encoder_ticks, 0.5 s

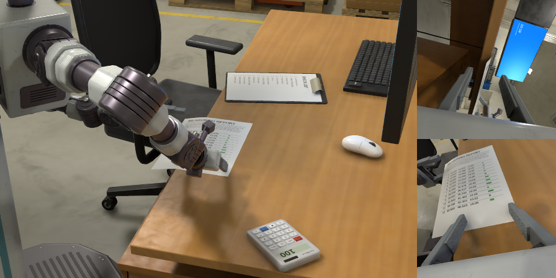R joints -4 102 -45 128 4 3 -116, 387 -318 16, 54 55 -64, 71 -70 0, 90. L joints 5 26 -51 112 8 -6 109, 469 -45 -6, 71 -71 0, 0 0 100, 55. Torso joints 568. Camera -318 -1574 913, 43 76 -50, 87 -49 0
2006,3206,1532,3507,2099,2082,732,90,2102,2349,1468,3317,2138,1981,3293,55,568

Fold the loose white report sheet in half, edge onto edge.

2005,3205,1534,3508,2093,2078,730,90,2165,2279,1465,3251,2112,1952,3297,0,567
